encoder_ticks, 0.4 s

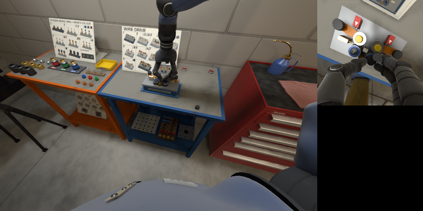R joints 128 25 -125 114 -60 25 -98, 688 -85 110, 0 0 -100, 6 -100 0, 16, tips 0 -20 175, 15 17 176, -15 22 178. Torso joints 605. Base. Camera 132 -9 536, 63 -4 -77, -7 -100 0
3506,2327,628,3348,1360,2327,933,16,0,-20,175,15,17,176,-15,22,178,605,0,0,2048

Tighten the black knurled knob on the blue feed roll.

3502,2329,632,3351,1358,2318,932,21,0,-24,177,15,21,178,-15,15,178,605,0,0,2048
